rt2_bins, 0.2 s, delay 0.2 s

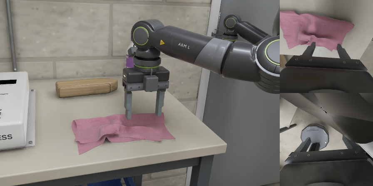R 325 -234 855, 0 0 -100, 0 -100 0, 110. L 408 474 882, 0 0 -100, -70 -71 1, 74. Camera 129 1100 1207, 40 -84 -37, -89 -44 6

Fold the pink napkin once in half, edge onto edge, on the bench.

0 128 128 128 128 128 128 0 136 132 128 128 128 99 81
